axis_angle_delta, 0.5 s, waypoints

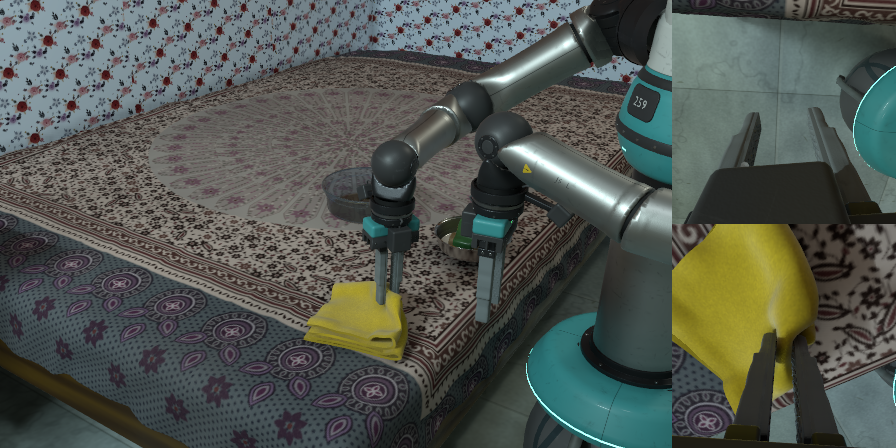R 446 -46 54, 2 1 -100, -98 -19 -2, 12. L 365 167 160, -1 0 -100, -60 -80 0, 40. Camera 723 960 689, -17 -88 -44, -98 19 0

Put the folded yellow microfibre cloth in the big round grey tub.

right position: 2.0 -1.7 11.5; rotation: 0.34 -0.87 0.37 3.5; gripper: 0.7
left position: 0.0 0.0 0.0
